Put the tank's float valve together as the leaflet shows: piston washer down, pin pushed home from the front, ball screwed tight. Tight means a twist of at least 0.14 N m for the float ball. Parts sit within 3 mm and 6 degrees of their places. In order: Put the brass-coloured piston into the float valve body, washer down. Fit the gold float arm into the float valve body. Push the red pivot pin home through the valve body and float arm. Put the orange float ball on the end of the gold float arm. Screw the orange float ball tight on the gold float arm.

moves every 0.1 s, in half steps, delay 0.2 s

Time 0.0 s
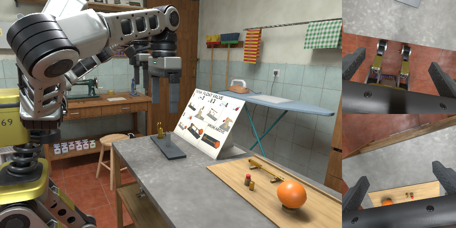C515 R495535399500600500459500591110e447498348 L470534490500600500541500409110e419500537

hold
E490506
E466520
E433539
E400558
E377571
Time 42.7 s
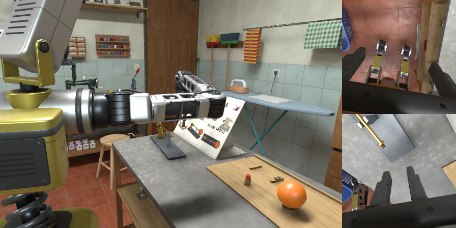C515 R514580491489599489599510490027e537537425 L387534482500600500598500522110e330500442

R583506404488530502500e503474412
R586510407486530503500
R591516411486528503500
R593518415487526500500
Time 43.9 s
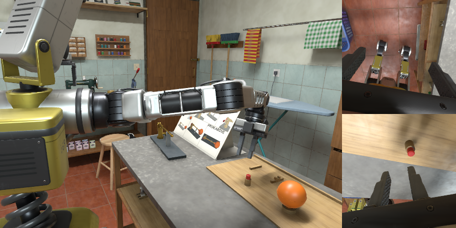C515 R572594439474593473575502434030e538530403 L387534482500600500598500522110e330500442

hold
hold
hold
R500500500
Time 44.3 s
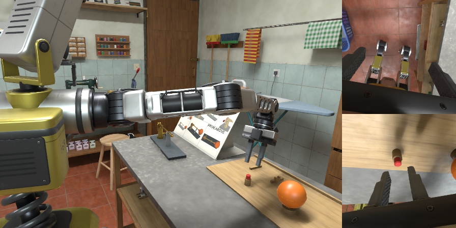C515 R575596438474592471573500432030e538531405 L387534482500600500598500522110e330500442

R495512496
R486532491
R480546488
R483546489
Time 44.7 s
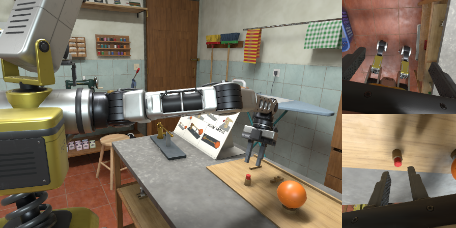C515 R574598437474592471573499432030e538530404 L387534482500600500598500522110e330500442

R487536489
R491528491
R494518494
hold
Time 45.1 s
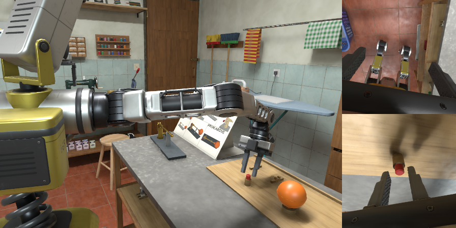C515 R571607435474592471573499432030e538531402 L387534482500600500598500522110e330500442

hold
R500500500500500500493
hold
hold
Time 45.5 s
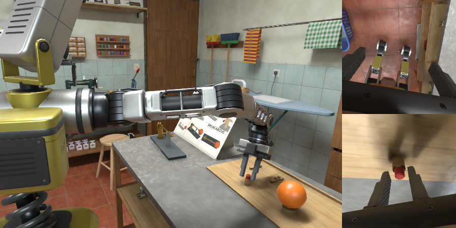C515 R570609434474592471573499432030e538531402 L387534482500600500598500522110e330500442

hold
R500500500500500500486
hold
R498500501
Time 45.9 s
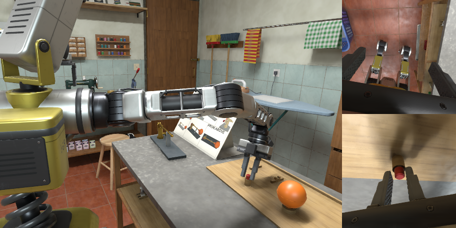C515 R570609434474592471573499432015e538531402 L387534482500600500598500522110e330500442

hold
hold
hold
R498472501
R497444504502500499500
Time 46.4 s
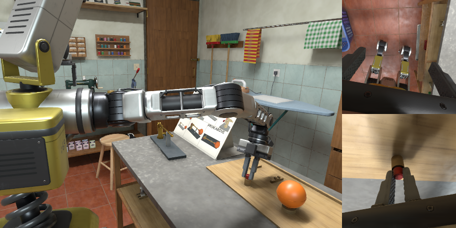C515 R570609434474592471573499432015e538531402 L387534482500600500598500522110e330500442

R496428514503504494500e492480472
R491430530506508486500e492482472
R480434556509510479500e494482480
R467436579511512478500e495486491
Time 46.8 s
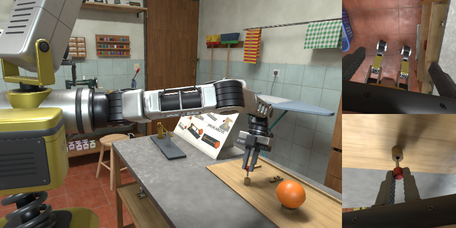C515 R569597436477594473572498430015e537527397 L387534482500600500598500522110e330500442

R458438592513514477500
R452444598515514476500
R446450599516514475500
R443458598518516475500
